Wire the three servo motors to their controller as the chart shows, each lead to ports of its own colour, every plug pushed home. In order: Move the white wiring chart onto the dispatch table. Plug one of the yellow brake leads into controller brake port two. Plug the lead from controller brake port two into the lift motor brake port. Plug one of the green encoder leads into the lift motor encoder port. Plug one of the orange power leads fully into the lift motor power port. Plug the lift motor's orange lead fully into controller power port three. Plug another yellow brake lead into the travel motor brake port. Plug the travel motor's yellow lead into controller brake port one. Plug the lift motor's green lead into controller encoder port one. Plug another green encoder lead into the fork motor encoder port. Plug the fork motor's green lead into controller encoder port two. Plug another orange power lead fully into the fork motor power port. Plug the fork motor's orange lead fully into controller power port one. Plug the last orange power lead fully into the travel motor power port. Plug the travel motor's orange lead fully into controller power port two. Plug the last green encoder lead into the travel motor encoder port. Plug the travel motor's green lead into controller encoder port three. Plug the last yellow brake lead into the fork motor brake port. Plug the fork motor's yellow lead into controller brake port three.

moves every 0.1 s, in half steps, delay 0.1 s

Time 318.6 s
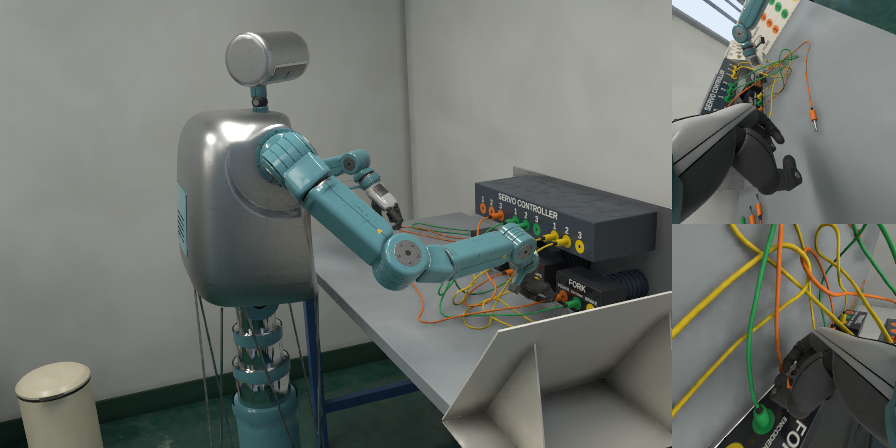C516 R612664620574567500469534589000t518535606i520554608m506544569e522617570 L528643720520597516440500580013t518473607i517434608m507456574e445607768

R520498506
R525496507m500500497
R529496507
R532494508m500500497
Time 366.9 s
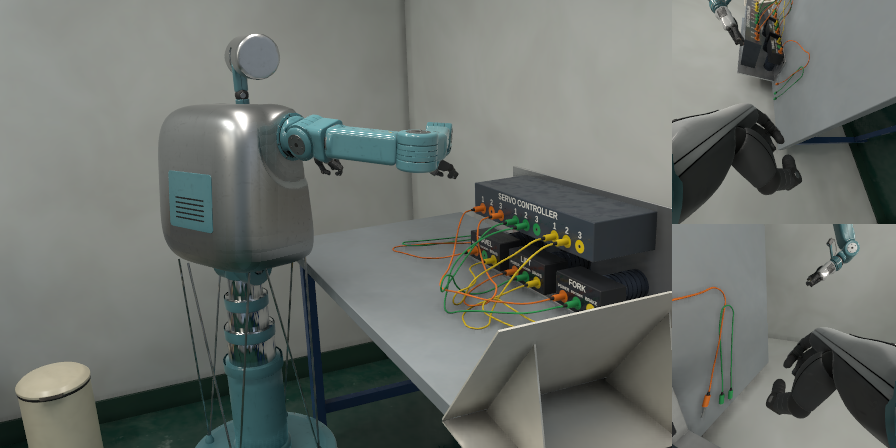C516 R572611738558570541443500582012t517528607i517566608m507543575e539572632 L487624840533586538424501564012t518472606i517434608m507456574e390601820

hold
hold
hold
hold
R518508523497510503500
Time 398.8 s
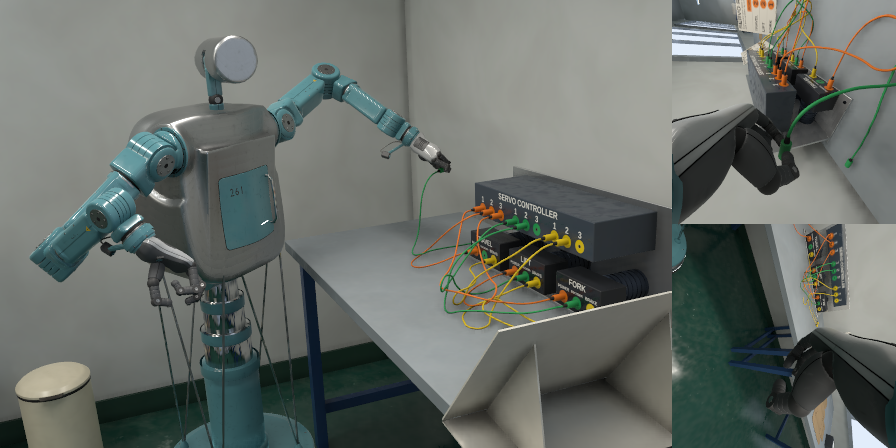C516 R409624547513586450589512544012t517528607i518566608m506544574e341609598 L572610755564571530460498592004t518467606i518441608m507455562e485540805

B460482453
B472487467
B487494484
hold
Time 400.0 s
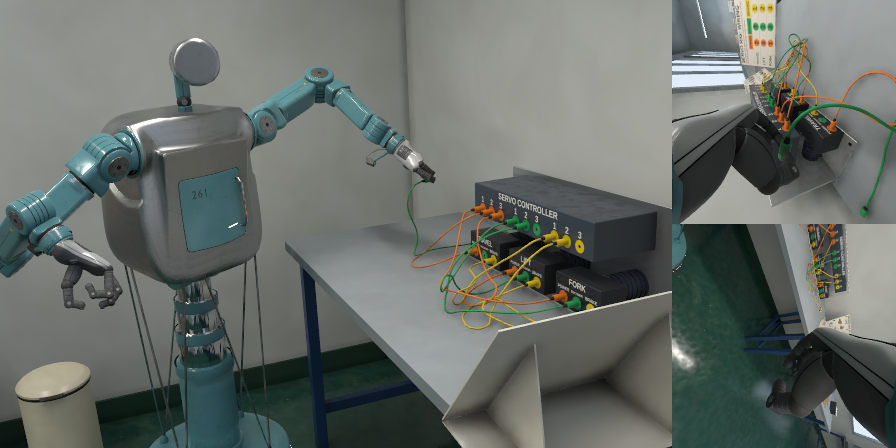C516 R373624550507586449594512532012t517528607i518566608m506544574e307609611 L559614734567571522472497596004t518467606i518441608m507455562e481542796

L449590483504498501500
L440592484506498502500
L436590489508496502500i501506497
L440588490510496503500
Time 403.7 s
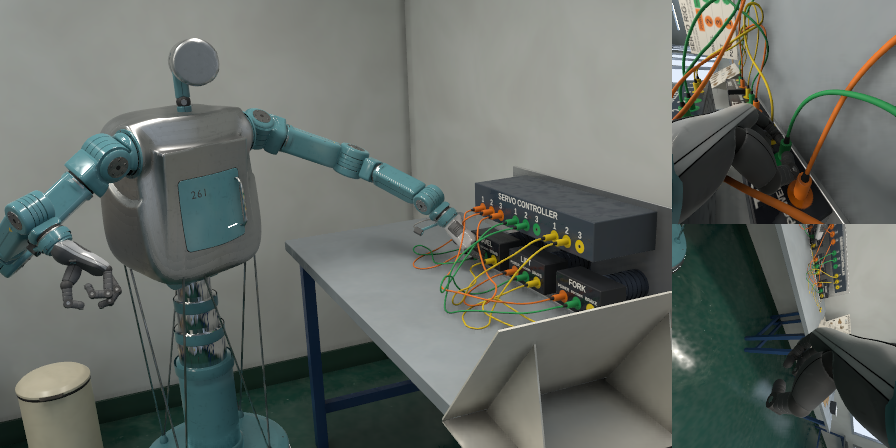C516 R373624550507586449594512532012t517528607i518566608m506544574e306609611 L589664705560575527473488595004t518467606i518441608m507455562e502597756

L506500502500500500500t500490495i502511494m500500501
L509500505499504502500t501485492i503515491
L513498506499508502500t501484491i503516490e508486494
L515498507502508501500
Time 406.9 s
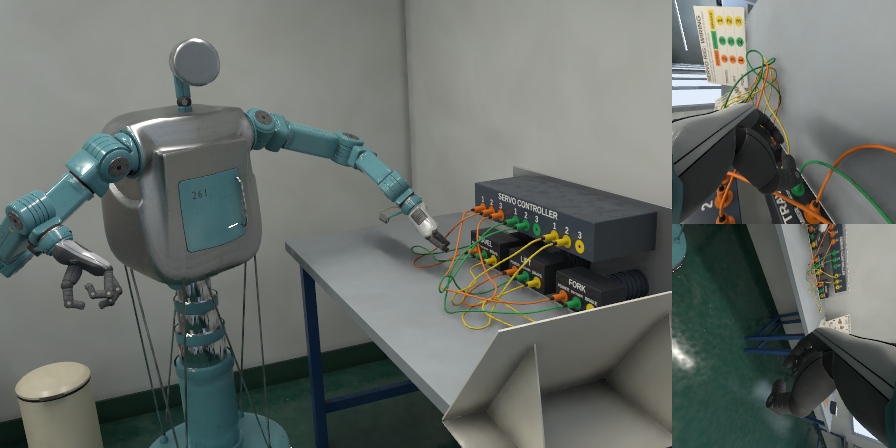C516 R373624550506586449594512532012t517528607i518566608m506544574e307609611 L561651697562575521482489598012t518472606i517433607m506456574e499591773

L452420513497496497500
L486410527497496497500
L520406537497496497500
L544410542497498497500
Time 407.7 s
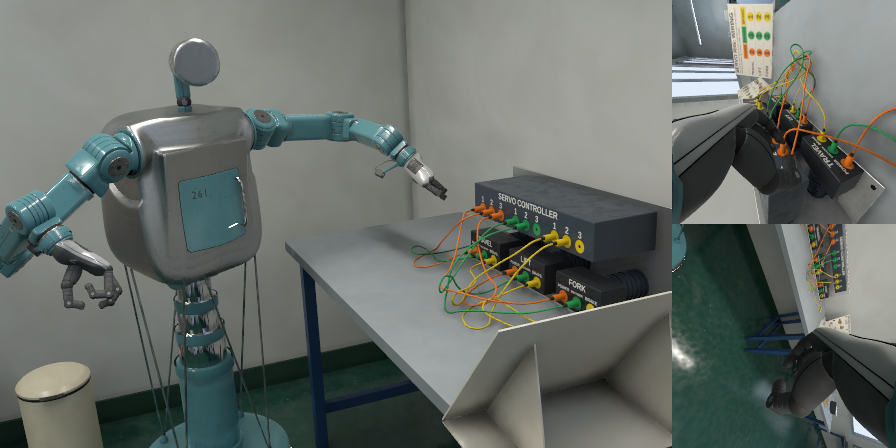C516 R373624550507586449594512532012t517528607i518566608m506544574e307609611 L565617711565573520476495597012t518472606i517433607m506456574e495574786

L563432542497498495500
L550446534
L537460524
L519478512
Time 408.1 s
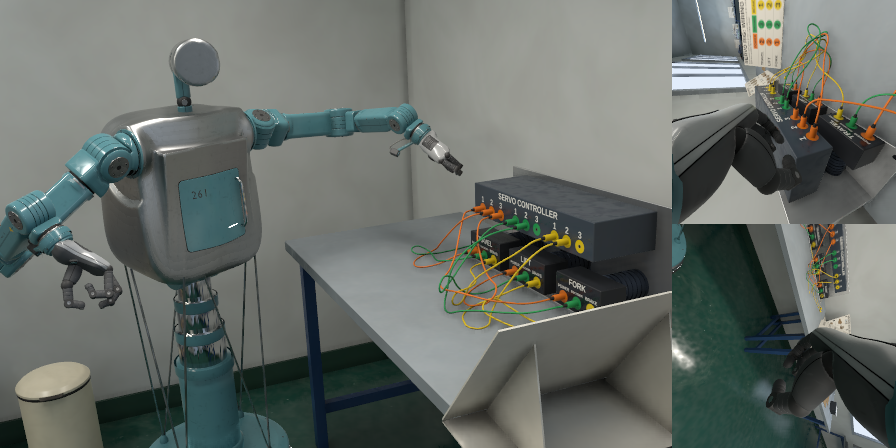C516 R373624550506586449594512532012t517528607i518566608m506544574e307609611 L577603719566572519476496597012t518472606i517433607m506456574e494572787

L507492504
hold
hold
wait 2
L500502500
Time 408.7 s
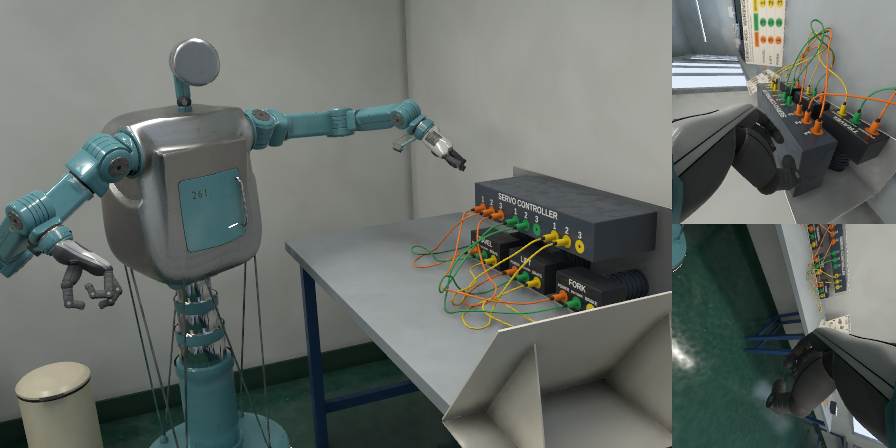C516 R373624550506586449594512532012t517528607i518566608m506544574e307609611 L579602719566572520475496597012t518472606i517433607m506456574e495572786

hold
L501502502
hold
L500500500
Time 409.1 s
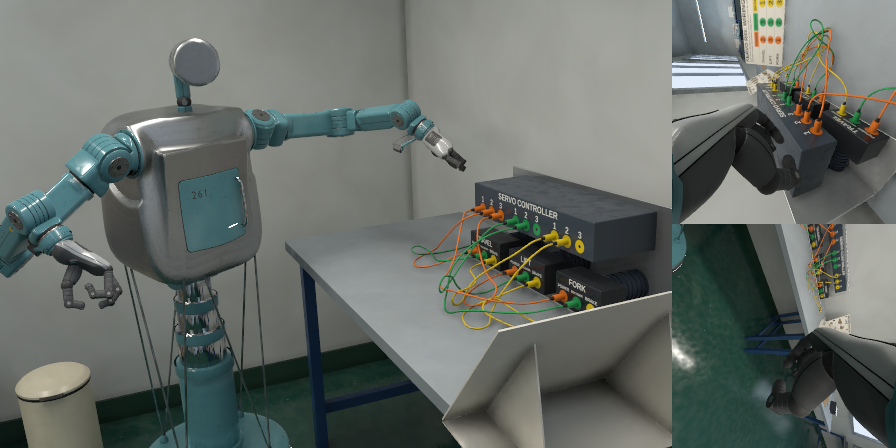C516 R373624550506586449594512532012t517528607i518566608m506544574e307609611 L579602720566572520475496597012t518472606i517433607m506456574e495572786

hold
B504502505
B514507517
B528515534
B539522548
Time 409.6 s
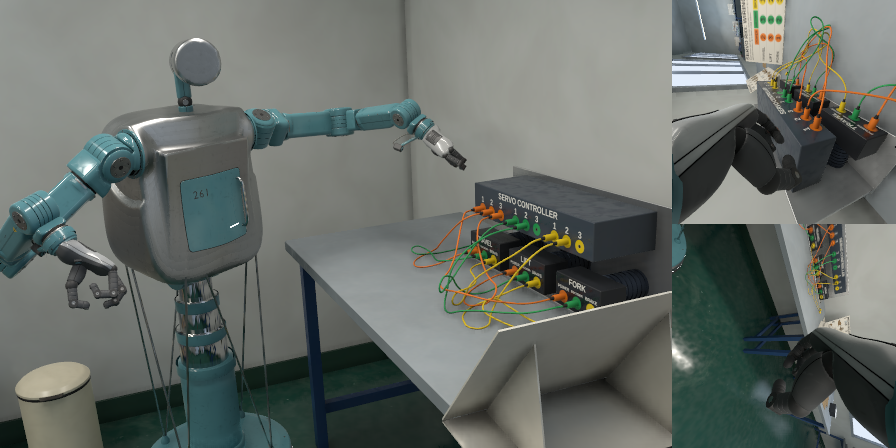C516 R378624549508586449593512534012t517528607i518566608m506544574e311609609 L580601723566572521473496596012t518472606i517433607m506456574e496572788

B545526556
B546526557
B541523552
B532518540
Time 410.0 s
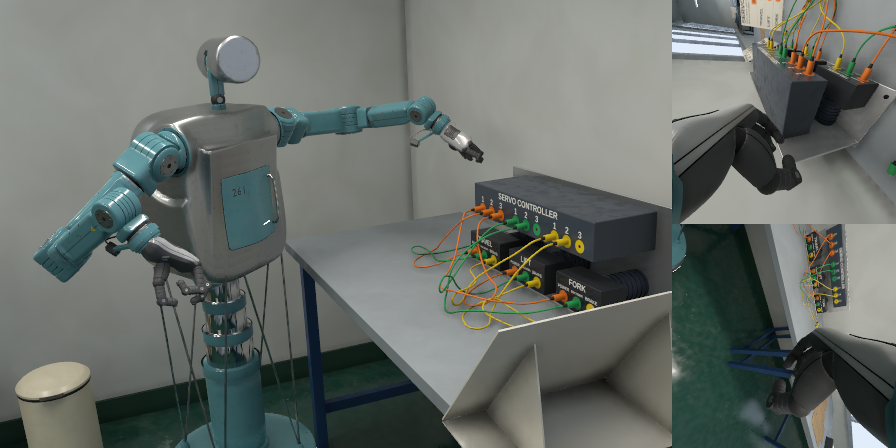C516 R425624547515586451587512549012t517528607i518566608m506544574e348609595 L597602751562572531458496591012t518472606i517433607m506456574e502572801

B518510523
hold
hold
hold
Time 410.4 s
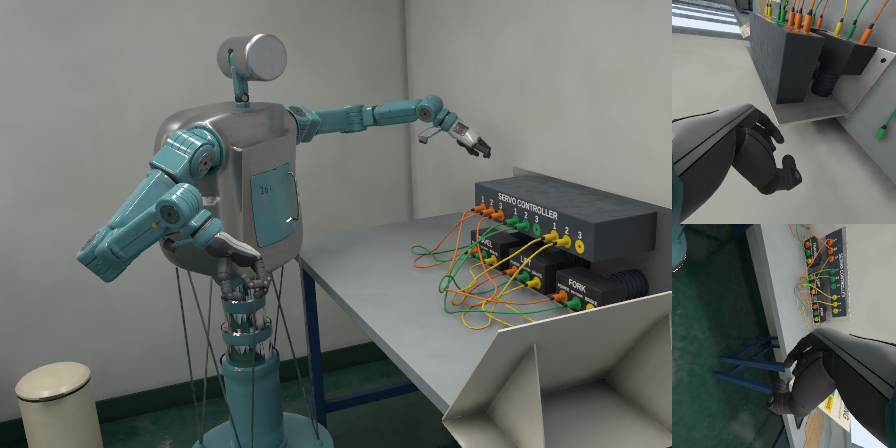C516 R448624549519586452582513555012t517528607i518566608m506544574e368609591 L603602766559572536451496587012t518472606i517433607m506456574e504572809

hold
hold
hold
hold
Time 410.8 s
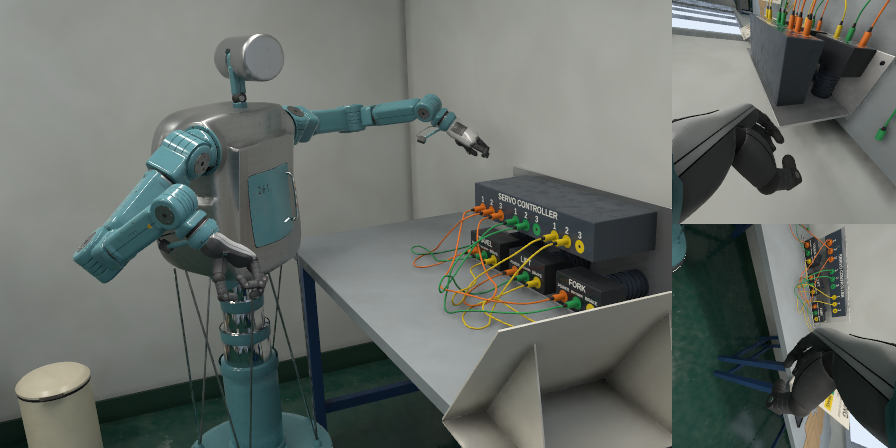C516 R447624549519586452583512555012t517528607i518566608m506544574e367609591 L602602765559572536451496587012t518472606i517433607m506456574e504572808

L509524505
L520552510
L528574515498498499500
L530586516
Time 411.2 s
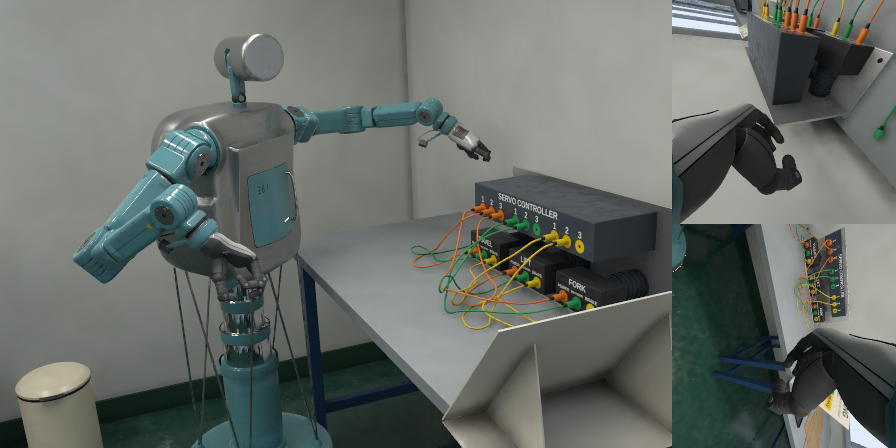C516 R447624549519586452582512555012t517528607i518566608m506544574e367609591 L604607766559572536451496587012t518472606i517433607m506456574e505573808

L532592517499498497500
L532594517
L530594516499500497500
L527594514
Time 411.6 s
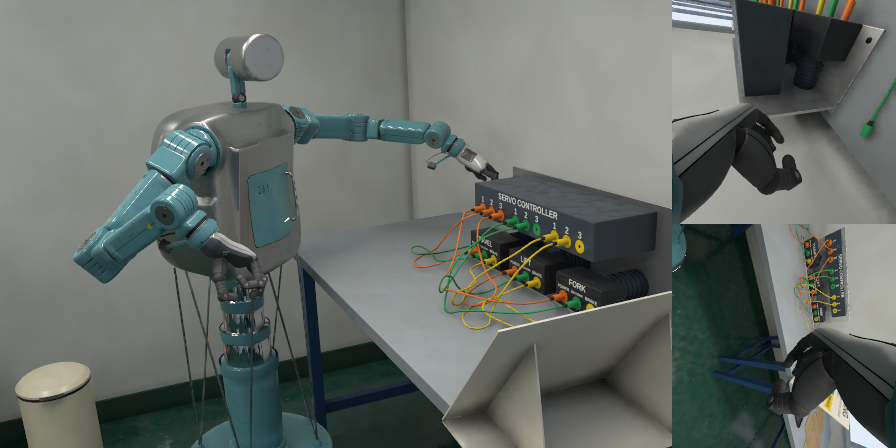C516 R447624549519586452582512555012t517528607i518566608m506544574e367609591 L611626770560572536450498587012t518472606i517433607m506456574e508580804

L523594512499498497500
L519596511499498497500
L512588507499498497500
L507576504
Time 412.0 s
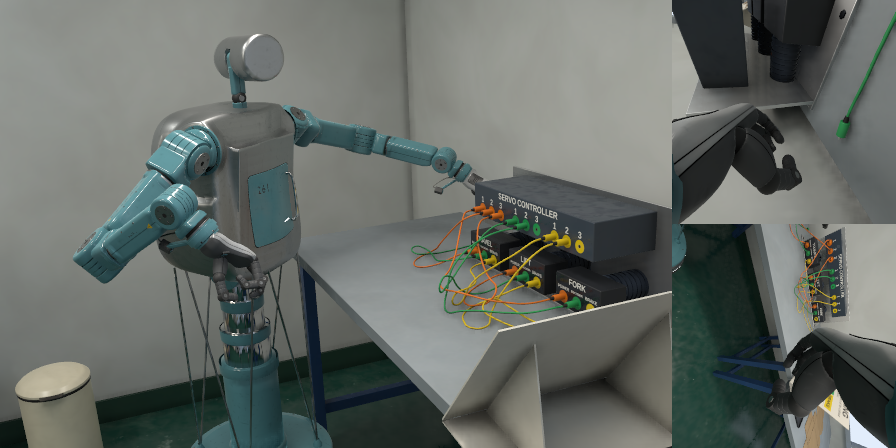C516 R447624549519586452582512555012t517528607i518566608m506544574e367609591 L616646772560571536450499586012t518472606i517433607m506456574e511589797

L502562501
L502548501
L499528502
L500508500
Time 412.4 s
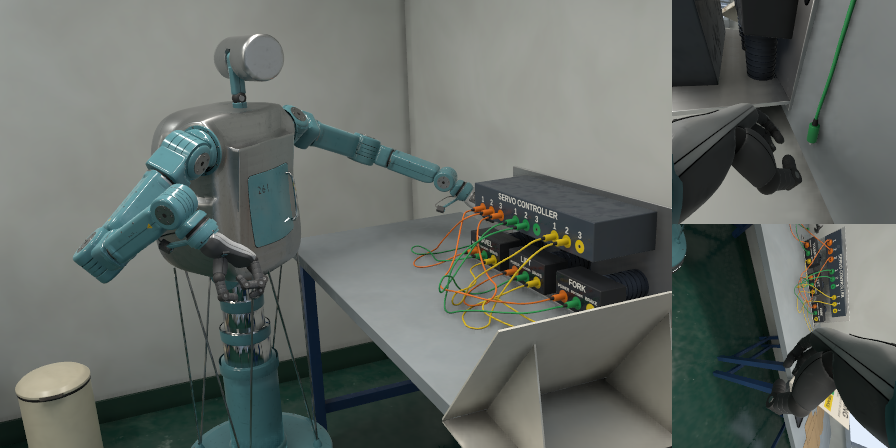C516 R447624549519586452582512555012t517528607i518566608m506544574e367609591 L617660773561571536449500586012t518472606i517433607m506456574e513595792

hold
hold
hold
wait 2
L498500499
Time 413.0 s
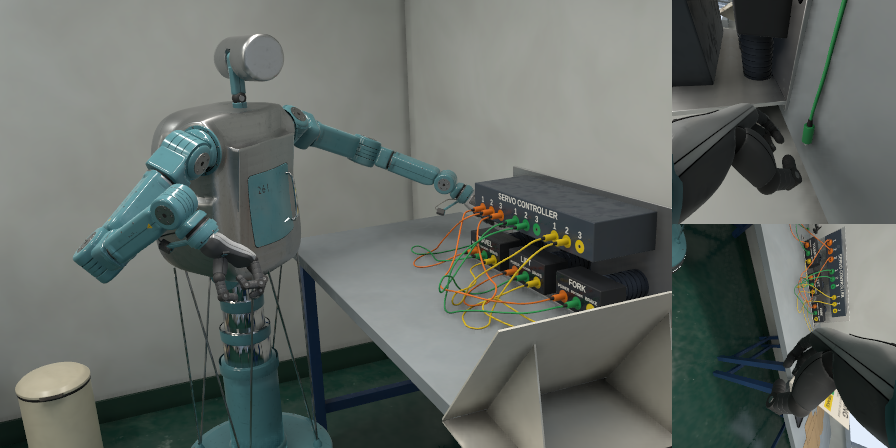C516 R447624549519586452582512555012t517528607i518566608m506544574e367609591 L617661773561571536449499586012t518472606i517433607m506456574e513596791

hold
hold
hold
L496506495500492500500
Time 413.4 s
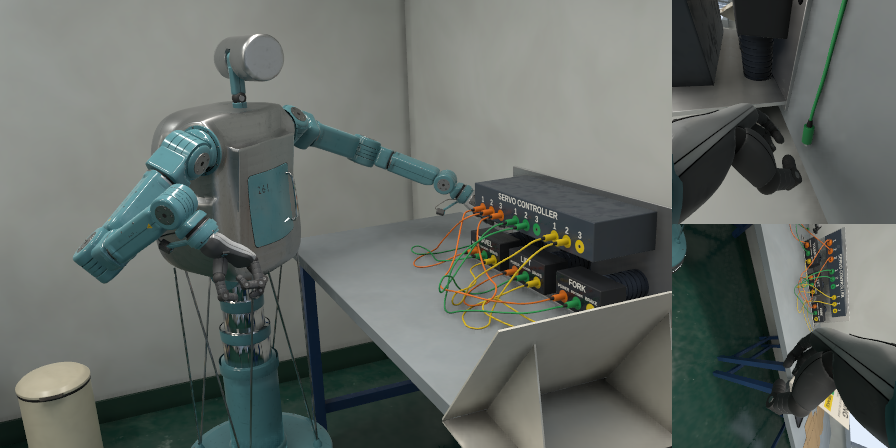C516 R447624549519586452582512555012t517528607i518566608m506544574e367609591 L617661773561571536449500586012t518472606i517433607m506456574e513596791

L494510491500484500500
L493510489498480499500
L492510490498474499500
L491514492501470498500
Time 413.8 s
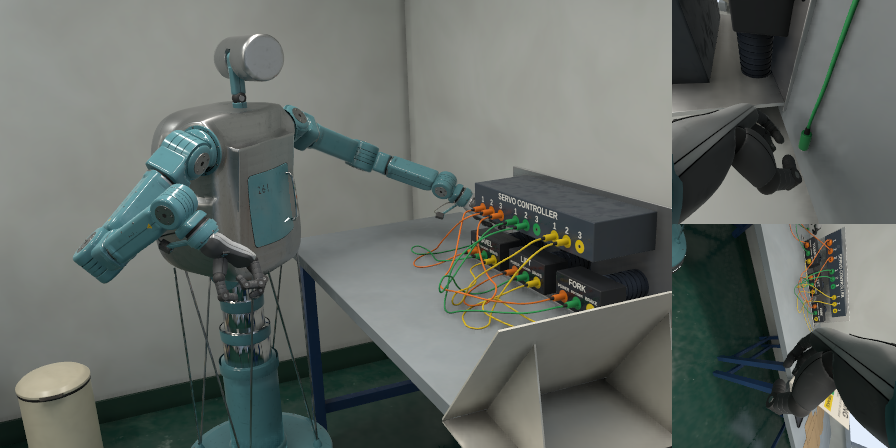C516 R447624549519586452582512555012t517528607i518566608m506544574e367609591 L615662771556571542440500580012t518472606i517433607m506456574e511600791

L491518492501472498500
L493522493501478498500
L496526495500488500500
L499528497
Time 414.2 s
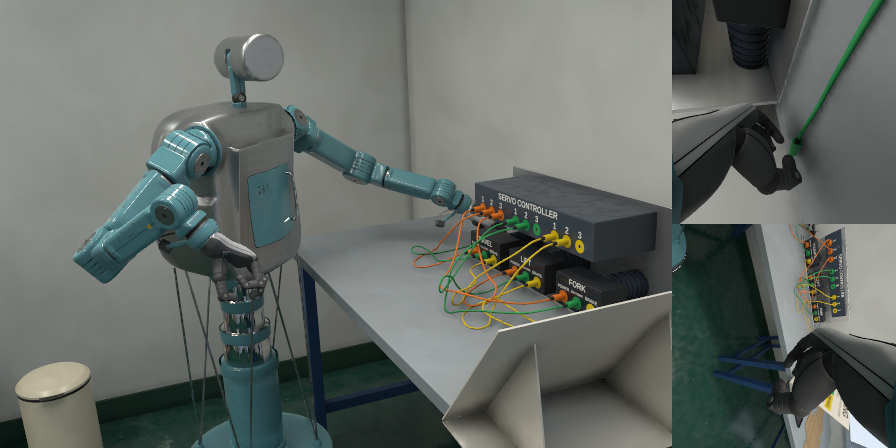C516 R447624549519586452583512555012t517528607i518566608m506544574e367609591 L613666770548571552426501568012t518472606i517433607m506456574e508609786

L500520500
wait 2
Lt500499500i500501500
Lt500496500i500504500
hold
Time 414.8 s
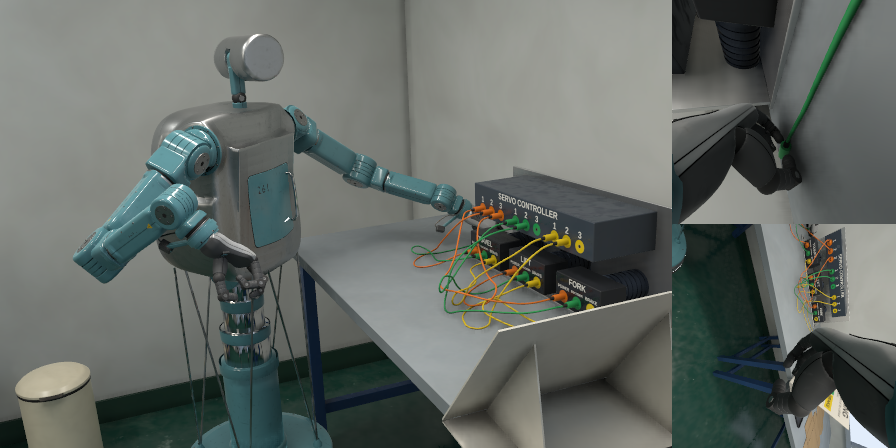C516 R447624549519586452582512555012t517528607i518566608m506544574e367609591 L613670770548571552426501567012t518472606i517433607m506456574e508611783

Lt500496500i500504500
Li500504500
Li501505500
Lt500503500i500501500
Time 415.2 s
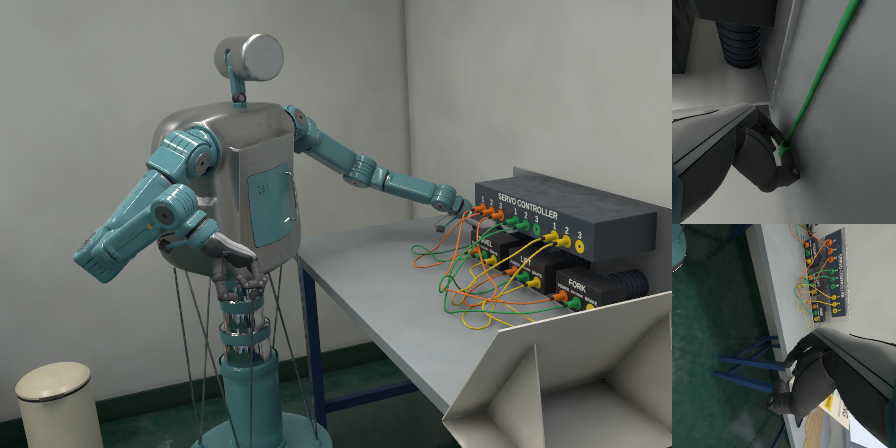C516 R447624549519586452582512555012t517528607i518566608m506544574e367609591 L613670770548571552426501567006t518468606i518438608m506456574e508611783

Lt500500499i500501499m500500499
Lt500498498i500502498m500500497
Lt500496499i500503499
Lm500500497
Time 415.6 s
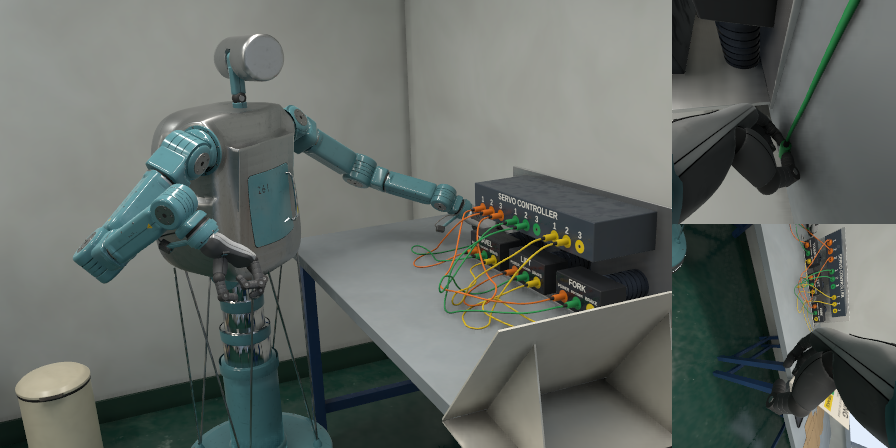C516 R447624549519586452582512555012t517528607i518566608m506544574e367609591 L613670770548571552426501567005t518468606i518439607m506456573e508611783

L500496500i500504499m500500497
L500490500i501504498m500500497
L500480500m500500497
L500472500t501497499m500500497
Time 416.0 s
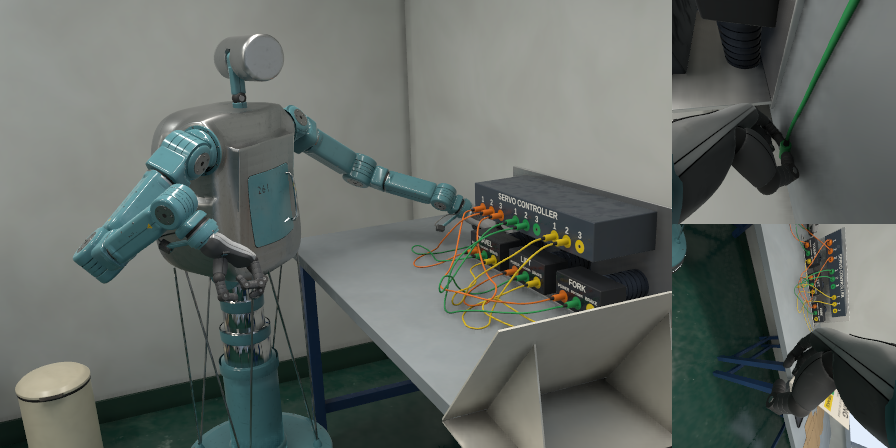C516 R447624549519586452582512555012t517528607i518566608m506544574e367609591 L613669770548571552426500567004t518467606i518440608m506456569e508610784

L500478500m500500497
hold
hold
hold
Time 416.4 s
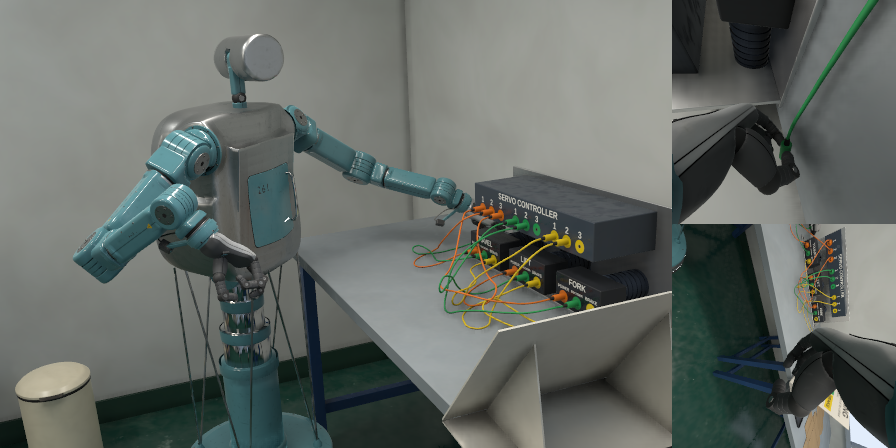C516 R447624549519586452582512555012t517528607i518566608m506544574e367609591 L613665770548571552426501567004t518467606i518440607m506456565e508609786

L498470499502502501500t500496498i501505498m500499500
L497436498502502504500t500493497i501508497
L489408498505506508500t500491496i501510495m500499499
L478398494507508511500
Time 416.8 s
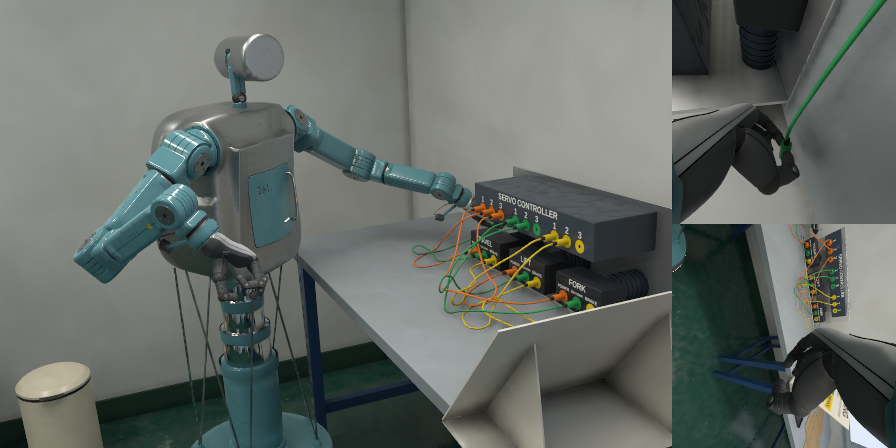C516 R447624549519586452582512555012t517528607i518566608m506544574e367609591 L613658770547571552427499568004t518467606i518441608m506455565e508606789

L466392491509510512500t500490495i502510494m500500499
L456394487510510511500m500500499
L450396481510510511500
L445400475510508511500
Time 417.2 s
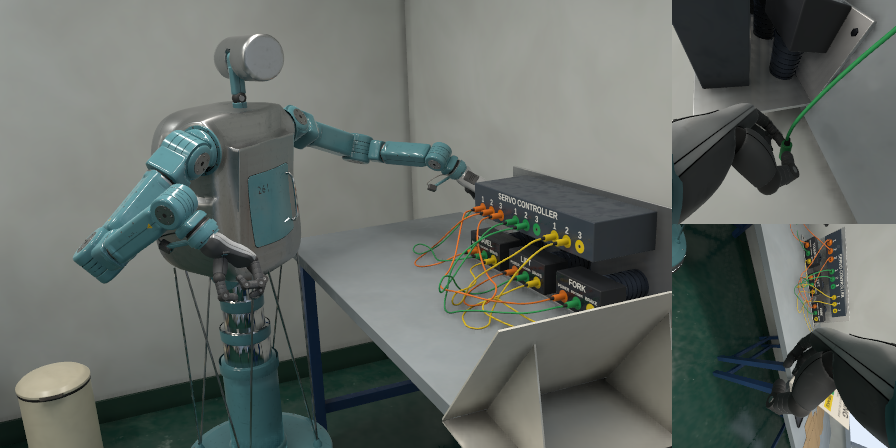C516 R447624549519586452582512555012t517528607i518566608m506544574e367609591 L606637768546571554432490572004t518467606i518441608m506455564e508594798

L442404472510508511500
L442406469511508509500
L442408464509508508500
L446414462509508508500
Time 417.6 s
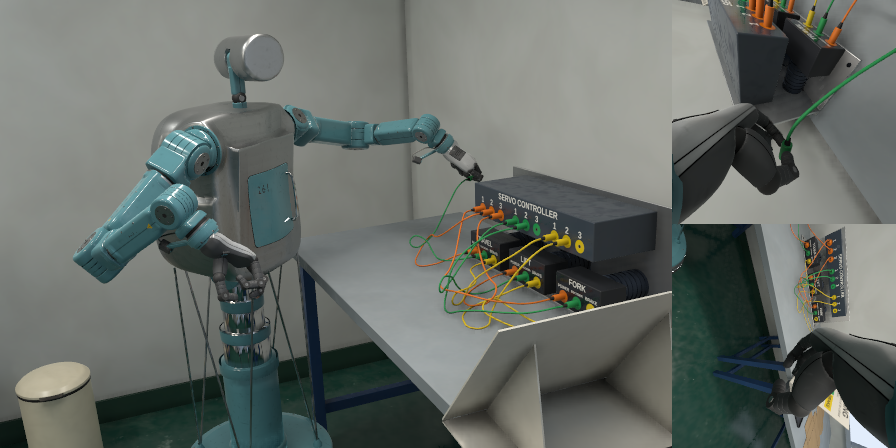C516 R447624549519586452583512555012t517528607i518566608m506544574e367609591 L594616762545570556438480575004t518467606i518441608m506455563e507584803

L457430467507506507500
L469450474506504506500e518490485
L483472485
hold
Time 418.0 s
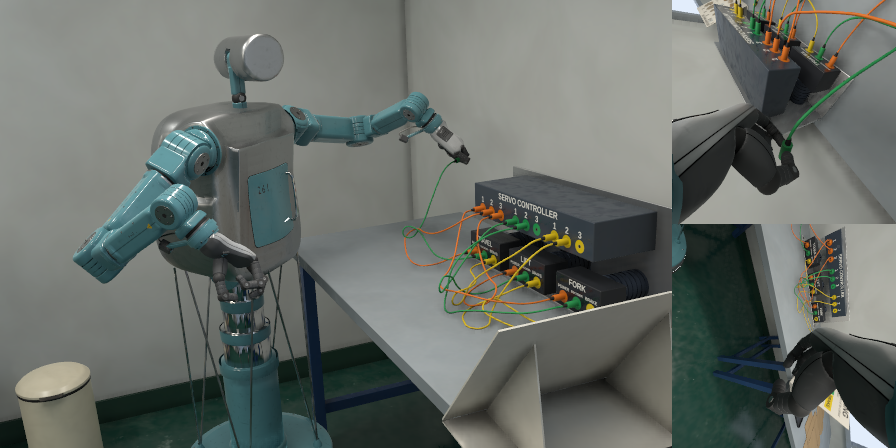C516 R447624549519586452583512555012t517528607i518566608m506544574e367609591 L584602756545568558442473577004t518467606i518441608m506455563e510581801

hold
hold
hold
hold
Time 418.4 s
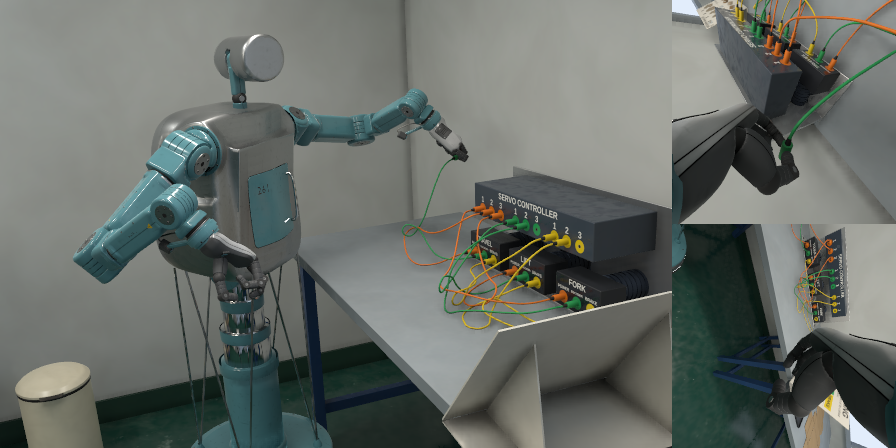C516 R447624549519586452582512555012t517528607i518566608m506544574e367609591 L584600755544569558443472577004t518467606i518441608m506455563e511581801

hold
B502494496
B507484489
B514472482
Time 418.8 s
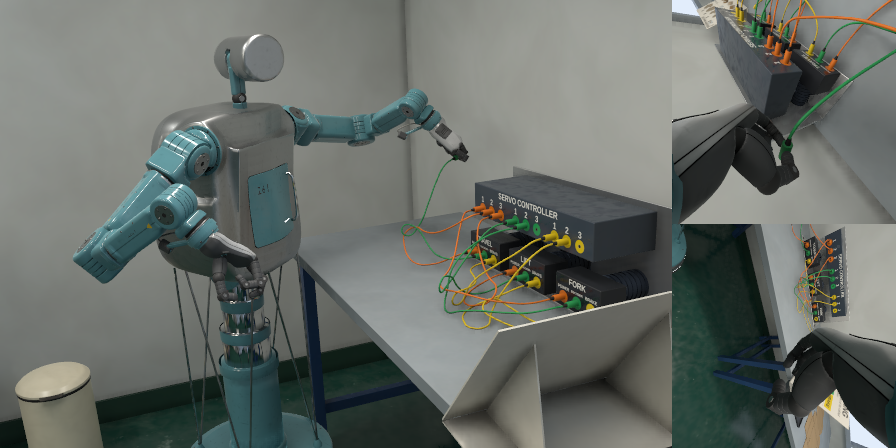C516 R446624548519586452583512555012t517528607i518566608m506544574e366609590 L584600754544569557443472577004t518467606i518441608m506455563e511581800

B519462476
B522453470
B524448466
B526444464
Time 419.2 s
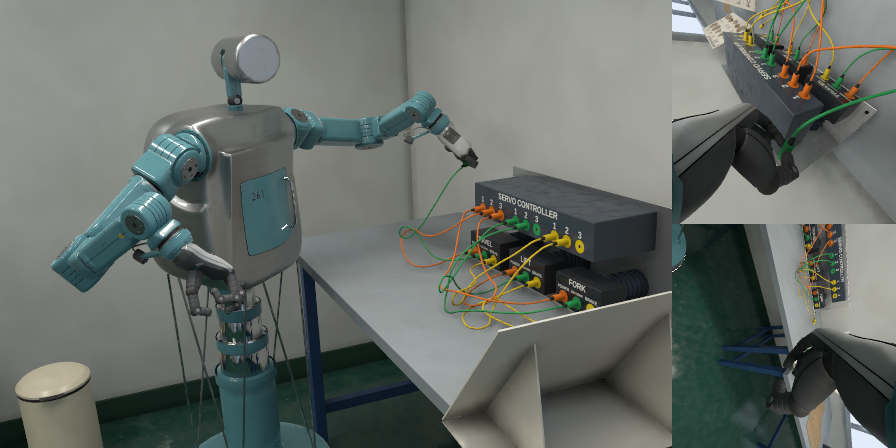C516 R435624529516586451586512549012t517528607i518566608m506544574e358609577 L587601725548569554449472581004t518467606i518441608m506455563e517581776

B527443463
B526444464
B524448466
B521454470
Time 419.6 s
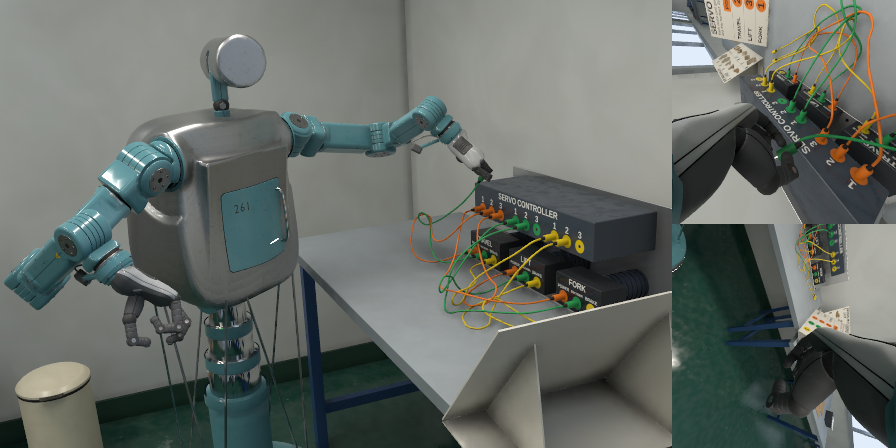C516 R415624501510586450591512539012t517528607i518566608m506544574e344609557 L587600678554569549458472586004t517467606i518441608m506455563e524581737

B518462475
B514472482
B509483489
hold
